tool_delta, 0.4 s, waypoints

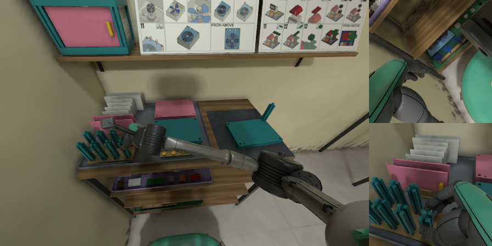R -218 384 283, -64 77 -7, -10 0 99, 15, tips 15 30 124, 24 59 125, 6 59 125, -10 40 60, -21 40 55. L -248 815 -107, -7 100 3, 1 3 -100, 96, tips 15 12 123, 21 -106 124, 4 -106 125, -13 -107 122, -28 -104 102. Base. Head -6 36. Camera 1283, 1 70 72, 100 -2 0

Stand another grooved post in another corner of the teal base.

R510500479500500500486t501517495i498493498m500491496r500501498l500501497 L500500500t500500500i500500500m500500500 B500500500
